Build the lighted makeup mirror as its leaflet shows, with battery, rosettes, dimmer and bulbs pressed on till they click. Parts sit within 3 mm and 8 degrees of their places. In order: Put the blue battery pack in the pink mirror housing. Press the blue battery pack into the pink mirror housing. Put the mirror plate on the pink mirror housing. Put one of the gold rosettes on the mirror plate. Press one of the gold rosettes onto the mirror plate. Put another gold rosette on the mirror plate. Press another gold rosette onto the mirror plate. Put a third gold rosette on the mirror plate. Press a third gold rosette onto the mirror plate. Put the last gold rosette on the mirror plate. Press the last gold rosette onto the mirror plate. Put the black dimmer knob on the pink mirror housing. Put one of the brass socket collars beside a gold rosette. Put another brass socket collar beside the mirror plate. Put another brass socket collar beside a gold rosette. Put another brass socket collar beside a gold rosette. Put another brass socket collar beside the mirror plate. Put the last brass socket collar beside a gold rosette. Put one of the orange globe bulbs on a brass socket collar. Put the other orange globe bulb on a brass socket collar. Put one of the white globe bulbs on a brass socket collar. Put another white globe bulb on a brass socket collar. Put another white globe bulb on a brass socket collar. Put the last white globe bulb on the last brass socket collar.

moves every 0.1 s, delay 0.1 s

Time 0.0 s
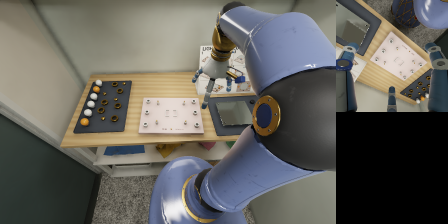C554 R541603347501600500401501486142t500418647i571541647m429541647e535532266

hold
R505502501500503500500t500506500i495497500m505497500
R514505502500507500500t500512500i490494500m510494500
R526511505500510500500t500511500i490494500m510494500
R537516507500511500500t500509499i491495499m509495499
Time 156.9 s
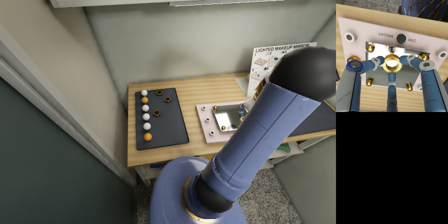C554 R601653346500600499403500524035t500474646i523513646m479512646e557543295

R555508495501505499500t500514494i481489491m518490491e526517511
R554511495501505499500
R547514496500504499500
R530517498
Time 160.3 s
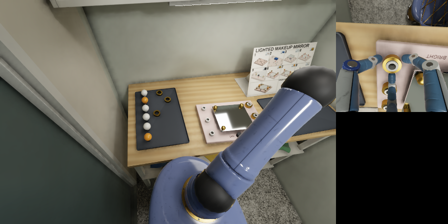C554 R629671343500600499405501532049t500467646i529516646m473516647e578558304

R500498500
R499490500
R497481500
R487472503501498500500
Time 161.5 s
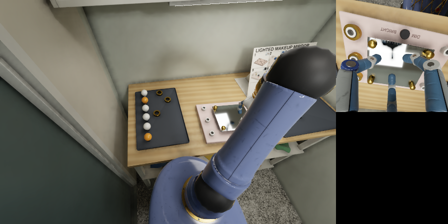C554 R596653350501600499402501521053t500466646i530517647m470517647e557543297

R445498511500494501500
R445499511500494501500
R445499510500494501500
R445499511500494501500
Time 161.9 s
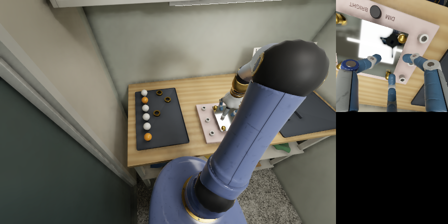C554 R572652355501600500401501512053t500466646i530517647m470517647e548540295

R445500511500494500500
R445500511500493500500
R446500511500493501500
R445500511500494501500
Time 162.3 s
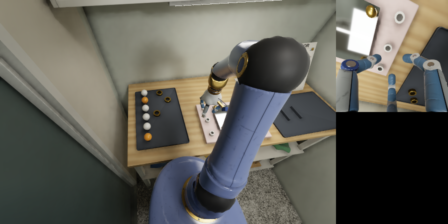C554 R549652360501600500400501503053t500466646i530517647m470517647e541540296

R445501511500494501500
R446503510500494501500
R446505511500494501500
R445507511500494501500
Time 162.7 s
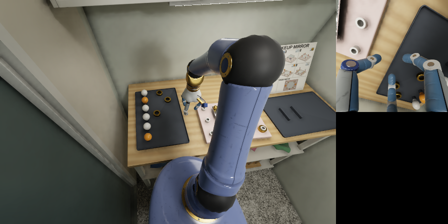C554 R526653365501600500400501494053t500466646i530517647m470517647e534541301

R446508511500495501500
R446509511500495501500
R446510511501495500500
R449513510501496500500
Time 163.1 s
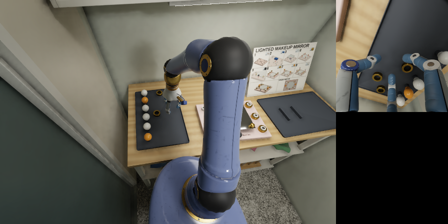C554 R503656370500600499401500486053t500466646i530517647m470517647e527546309

R455516508501496501500
R471519506
R488518502
R498511501
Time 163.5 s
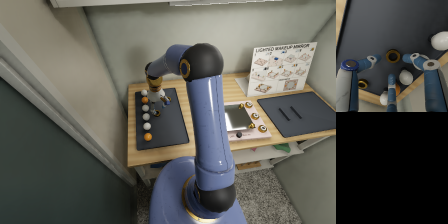C554 R484663374501600499402501481053t500466646i530517647m470517647e518553317

R500504500
R500500500500499500500
hold
hold
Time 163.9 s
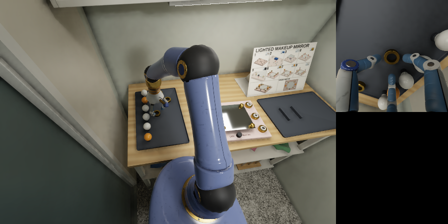C554 R484666374500600500402500480053t500466646i530517647m470517647e517554318

R501508500
R502517500
R501520500
R500517500
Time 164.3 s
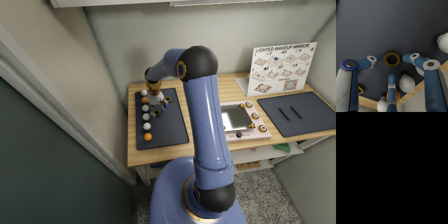C554 R484669374500600500402500480053t500466646i530517647m470517647e517556320

R500511499
hold
hold
hold
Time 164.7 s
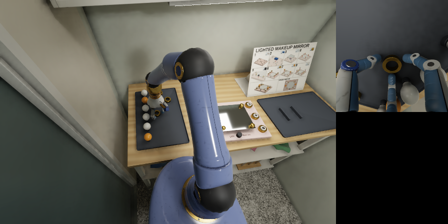C554 R484674374500600500402500480053t500466646i530517647m470517647e516558322

Rt500504500i496498500m505497499
hold
Rt500504500i496498500m505497500
Rt500504500i496498500m504498500
Rt500504500i496498500m504498500
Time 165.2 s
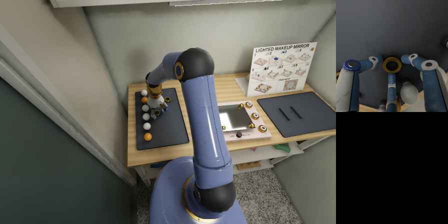C554 R484674374500600500402500480044t500470646i526515646m474515646e516558322

Rt500504500i496498500m504498500
Rt500501500i497498499m503498499
Rt500507498i490494496m510494496
Rt500513495i483490492m517490492
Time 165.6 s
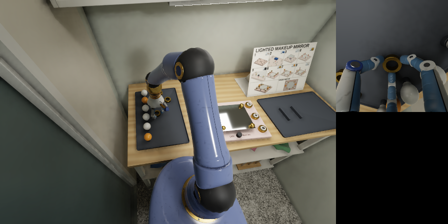C554 R484674374500600500402500480039t500472647i524514647m476513647e516558322

Rt500515494i481489491m519490491
hold
hold
R500497500
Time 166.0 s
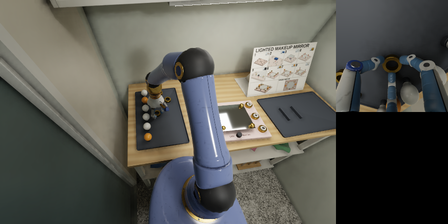C554 R484674374500600500402500480036t500474646i523513646m478513646e516558322

R500492500
R500487500
R500484500
R500486500e499494493
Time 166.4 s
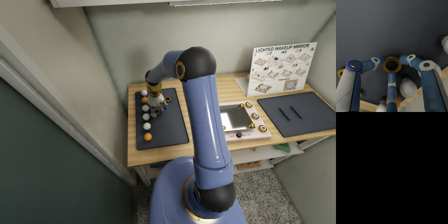C554 R484671374500600500402500480036t500474646i523513646m478513646e517557320

R500492500
hold
hold
R509499501500505500500
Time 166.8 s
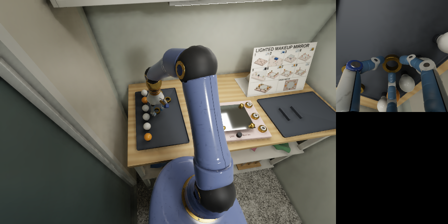C554 R484668374500600500402500480036t500474646i523513646m478513646e517555318

R519497501500511500500
R532494502500514500500
R542493503500516500500
R550492504499518500500
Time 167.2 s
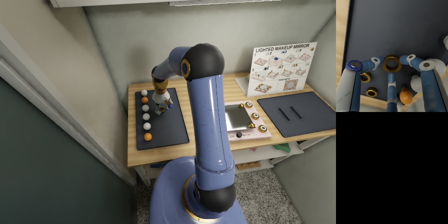C554 R494666374500600500400500496036t500474646i523513646m478513646e520553317

R552492504499519500500
R553492504500520499500
R553491504500520499500
R553491504500520500500
